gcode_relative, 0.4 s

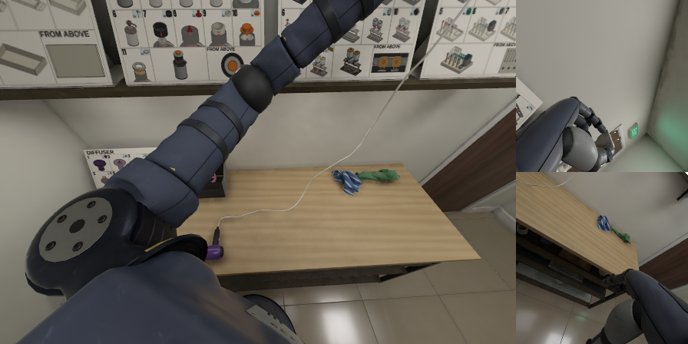R 314 -482 282, 0 0 -100, 87 50 0, 96, tips 15 -12 123, 21 106 124, 4 106 125, -13 107 122, -28 104 102. L 710 6 999, 48 -80 35, -77 -58 -27, 12, tips 15 -28 124, 15 -65 125, 7 -45 63, -10 -43 56, -22 -42 50. Base. Head 37 49. Camera 113 47 846, 52 40 -75, 61 -80 0

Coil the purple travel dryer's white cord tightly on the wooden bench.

T2 G91 G1 X22.5 Y-30.6 Z-49.7 A0.9 B2.6 C-1.8 S0.0
